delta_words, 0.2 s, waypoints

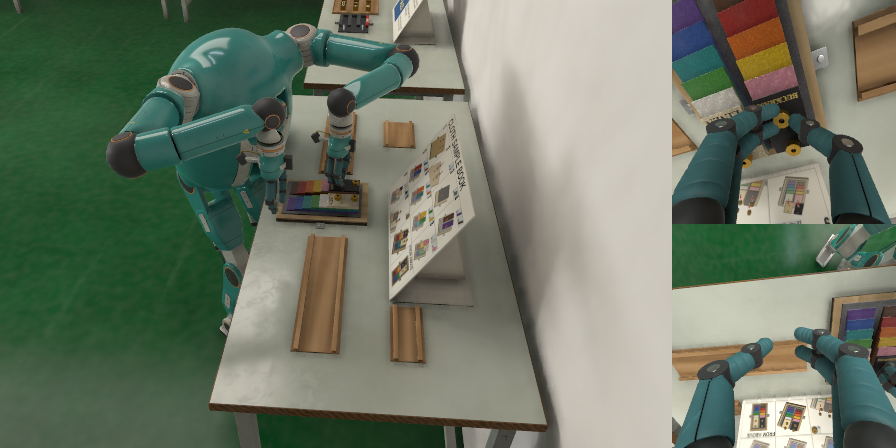R -135 815 1059, 1 100 0, 11 0 99, 23, tips 0 -21 145, 12 19 146, -12 20 147. L 20 902 1282, 0 100 0, 43 0 90, 9, tips 0 13 145, 12 -13 146, -12 -12 146. Base. Camera 1813, 1 64 77, 100 -1 0

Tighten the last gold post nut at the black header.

R right 0 open 1t500500500i500501500m500500500 L up 1 cw 1 close 9t500492497i500505498m500507497 B500500500
